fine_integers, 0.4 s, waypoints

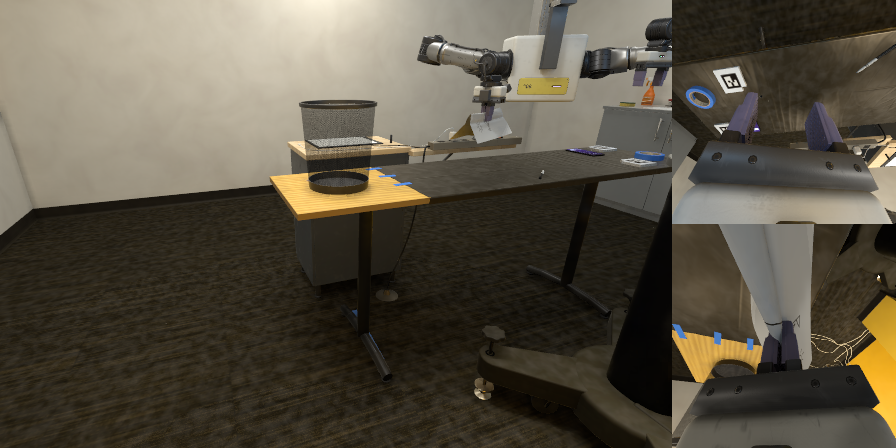R 552 -337 970, 0 0 -100, 59 81 0, 2. L 383 251 1078, 0 0 -100, 14 -99 0, 60. Base. Camera 1952 -685 1111, -92 -13 -37, -13 99 -1
55169,-33720,96954,9754,29834,65,179,38295,25050,107755,31319,2260,58,5998,0,0,0

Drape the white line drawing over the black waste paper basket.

57984,-37038,105873,9884,29812,66,0,38276,25041,107734,31320,2261,47,5998,3,-7,-1
